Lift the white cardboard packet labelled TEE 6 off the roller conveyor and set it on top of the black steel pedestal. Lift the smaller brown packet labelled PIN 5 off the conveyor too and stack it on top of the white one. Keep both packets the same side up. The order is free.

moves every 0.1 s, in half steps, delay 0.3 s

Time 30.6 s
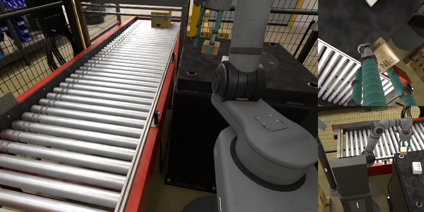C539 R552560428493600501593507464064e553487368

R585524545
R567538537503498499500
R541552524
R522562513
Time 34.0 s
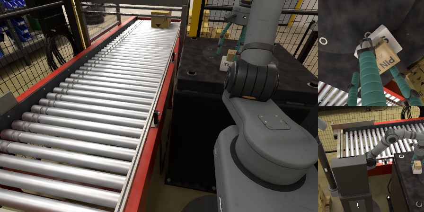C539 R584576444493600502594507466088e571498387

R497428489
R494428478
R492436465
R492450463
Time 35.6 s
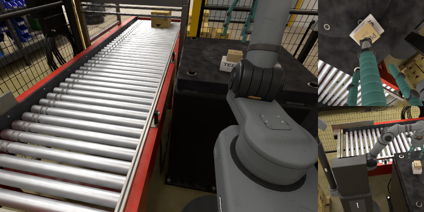C539 R582552435493600502594507466088e571492379

hold
hold
hold
hold
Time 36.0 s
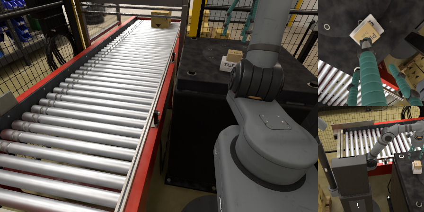C539 R582552435493600502594507466088e571492379

done
